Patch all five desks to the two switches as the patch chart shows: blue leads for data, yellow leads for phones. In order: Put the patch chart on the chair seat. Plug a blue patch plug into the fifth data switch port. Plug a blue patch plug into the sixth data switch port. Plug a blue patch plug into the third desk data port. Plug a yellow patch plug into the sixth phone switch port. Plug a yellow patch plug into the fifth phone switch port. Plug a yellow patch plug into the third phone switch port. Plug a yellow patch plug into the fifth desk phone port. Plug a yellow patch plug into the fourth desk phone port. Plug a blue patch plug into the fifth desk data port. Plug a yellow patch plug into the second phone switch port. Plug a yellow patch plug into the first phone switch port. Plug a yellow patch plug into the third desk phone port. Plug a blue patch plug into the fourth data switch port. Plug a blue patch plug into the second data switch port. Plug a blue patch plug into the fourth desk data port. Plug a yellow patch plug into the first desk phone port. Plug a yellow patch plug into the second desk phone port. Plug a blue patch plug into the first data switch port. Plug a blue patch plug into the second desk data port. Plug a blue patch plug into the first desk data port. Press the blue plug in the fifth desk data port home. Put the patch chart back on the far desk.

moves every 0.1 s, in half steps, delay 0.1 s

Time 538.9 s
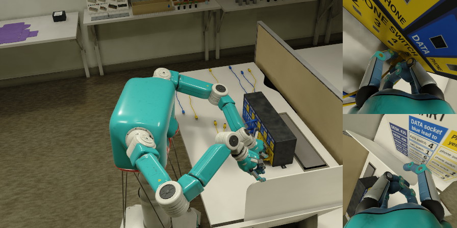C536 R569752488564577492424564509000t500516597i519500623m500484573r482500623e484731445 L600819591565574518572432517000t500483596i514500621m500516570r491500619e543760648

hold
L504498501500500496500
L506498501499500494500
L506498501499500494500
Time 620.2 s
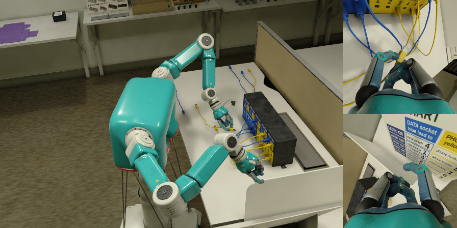C536 R567752486564577490424564511000t500517596i519500623m500484569r482500623e481732445 L558800623551573454555432451000t500482596i511500621m500516568r487500621e529709701

L542496468503450504500
L542496470503450504500
L541500474503450504500
L543508476503450504500
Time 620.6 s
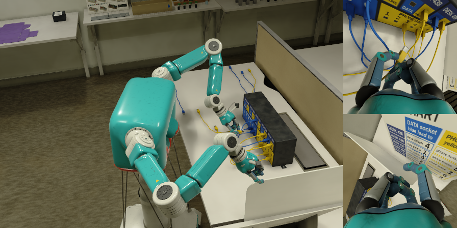C536 R567752486564577490424564511000t500518596i519500623m500484569r482500623e481732445 L568800617561576477571435474000t500482596i511500621m500516568r487500621e539710684

L546528483501450506500
L549550493497452507500
L549562503497464507500
L544564508499480504500
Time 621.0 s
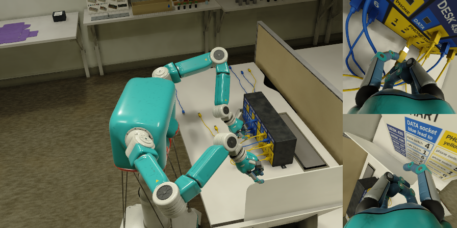C536 R567752486564577490424564511000t500518596i519500623m500484569r482500623e481732445 L579809614562579500579438502000t500482596i511500621m500516568r487500621e546716670

L535550507500490502500
L525534506
L513514504
hold
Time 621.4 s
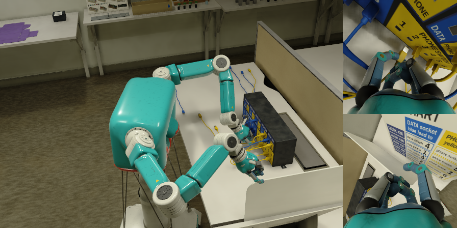C536 R567752486564577490424564511000t500517596i519500623m500484569r482500623e481732445 L586819616560580504580440507000t500482596i511500621m500516568r487500621e548726666

L500496500
hold
L500496500
L508494503499498496500
